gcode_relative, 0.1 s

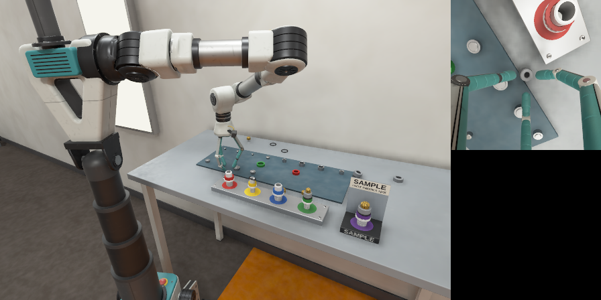R 274 -367 49, 0 0 -100, -11 99 0, 37, tips 0 -25 199, 21 13 199, -21 13 199. Base. Camera -649 -550 561, 89 18 -42, 16 -98 -8

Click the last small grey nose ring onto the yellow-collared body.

G91 G1 X-1.6 Y-0.5 Z0.1 A0.0 B0.0 C0.0 S37.4
